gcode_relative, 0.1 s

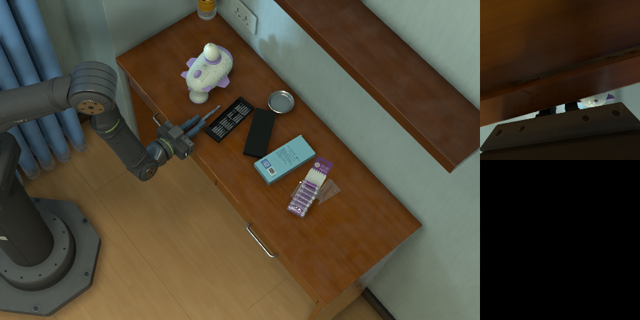R 243 -597 13, 78 -61 -11, 61 79 0, 15. Camera -712 -754 1701, 45 1 -89, 11 -99 4

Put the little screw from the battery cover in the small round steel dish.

G91 G1 X0.0 Y0.0 Z0.0 A0.0 B0.0 C0.0 S22.2
